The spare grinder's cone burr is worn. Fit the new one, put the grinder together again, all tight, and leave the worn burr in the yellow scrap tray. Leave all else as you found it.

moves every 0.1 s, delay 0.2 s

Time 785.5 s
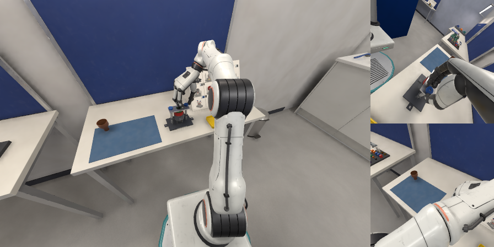C546 R500612400500600499413499451027t521542677i534591678m509590678r486557594l470556584e528548318

Ri499496500m500495500
Ri499496500m500495500
Ri500496500m500495500
Ri500496500m500499500
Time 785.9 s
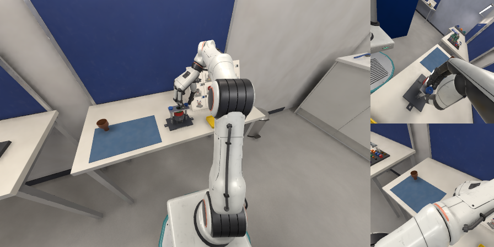C546 R500612400500600499413499451023t521541677i534587678m509584678r486557594l470556584e528548318

Ri500496501m500501500
R501500499i500496500
R501500499500503500500t500507499i500498499m500496499r500500499
R501500499500508500500t501517496i499494497m499491497r500500496l501500497
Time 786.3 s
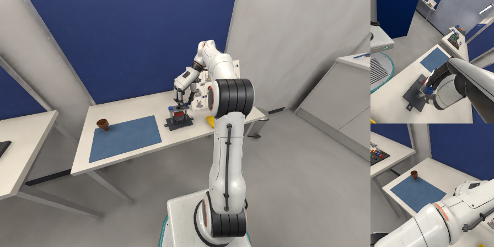C546 R500612400500600499413499451020t521541677i534582678m509582678r486557594l470556584e528548318

R501500499500515500500t502525493i498491496m499488495l501501496
R501499499500522500500t503523493r500500496
R501499499501526500500t503525492i498490496m499488494r500500496l501501496
R501499499501527500500t504527492i497489496m499487494r500500496
